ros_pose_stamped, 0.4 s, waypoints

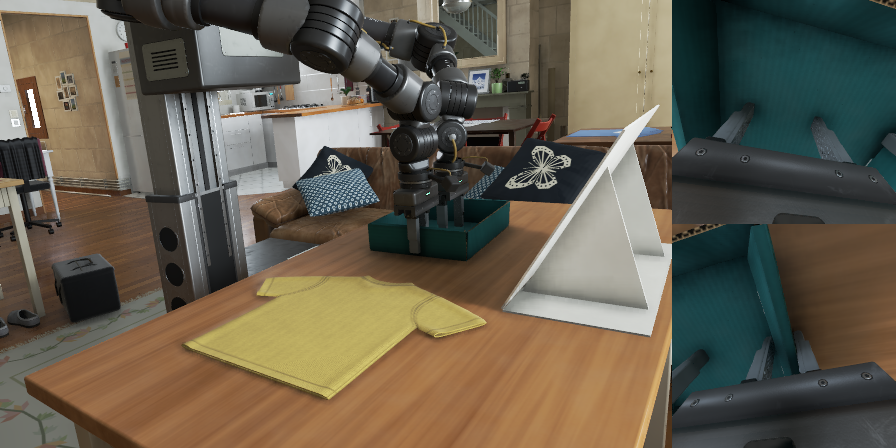R 485 5 22, 0 1 -100, -9 -100 -1, 28. L 500 177 15, 1 0 -100, -9 -100 0, 80. Base. Camera 862 -961 338, -49 84 -24, 87 49 -8
right_pose: {position: {x: 0.4853, y: 0.0051, z: 0.0217}, orientation: {x: -0.999, y: 0.043, z: 0.000, w: 0.003}}
right_gripper: {position: 0.0283}
left_pose: {position: {x: 0.4995, y: 0.1766, z: 0.0148}, orientation: {x: 0.999, y: -0.047, z: 0.003, w: 0.000}}
left_gripper: {position: 0.0801}
base: {forward: 0.0000, left: 0.0000, turn_left: 0.000}

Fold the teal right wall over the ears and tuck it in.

right_pose: {position: {x: 0.4859, y: 0.0006, z: 0.0207}, orientation: {x: -0.999, y: 0.043, z: 0.001, w: 0.002}}
right_gripper: {position: 0.0101}
left_pose: {position: {x: 0.4991, y: 0.1777, z: 0.0018}, orientation: {x: 0.999, y: -0.047, z: -0.002, w: 0.001}}
left_gripper: {position: 0.0803}
